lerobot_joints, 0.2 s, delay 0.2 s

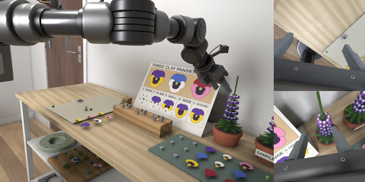R joints 100 75 -101 70 -46 -18 -68, 608 -758 231, 62 -40 -68, -54 -84 0, 53. L joints 125 18 -120 82 -78 35 168, 582 213 316, 0 0 -100, 34 -94 0, 110. Torso joints 709. Base. Camera -183 -893 399, 81 53 -26, 56 -82 6
{"right_j1.pos": 99.7, "right_j2.pos": 74.6, "right_j3.pos": -101.1, "right_j4.pos": 70.0, "right_j5.pos": -46.2, "right_j6.pos": -18.0, "right_j7.pos": -68.0, "right_grip.pos": 49, "left_j1.pos": 124.9, "left_j2.pos": 18.4, "left_j3.pos": -120.3, "left_j4.pos": 81.9, "left_j5.pos": -77.6, "left_j6.pos": 35.0, "left_j7.pos": 167.9, "left_grip.pos": 100, "t1.pos": 708.8, "forward.pos": 0.0, "left.pos": 0.0, "turn_left.pos": 0.0}

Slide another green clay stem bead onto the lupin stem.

{"right_j1.pos": 98.3, "right_j2.pos": 82.9, "right_j3.pos": -99.3, "right_j4.pos": 95.0, "right_j5.pos": -46.7, "right_j6.pos": -21.5, "right_j7.pos": -66.9, "right_grip.pos": 44, "left_j1.pos": 124.9, "left_j2.pos": 18.5, "left_j3.pos": -120.3, "left_j4.pos": 82.0, "left_j5.pos": -77.6, "left_j6.pos": 35.0, "left_j7.pos": 168.0, "left_grip.pos": 100, "t1.pos": 708.7, "forward.pos": 0.0, "left.pos": 0.0, "turn_left.pos": 0.0}
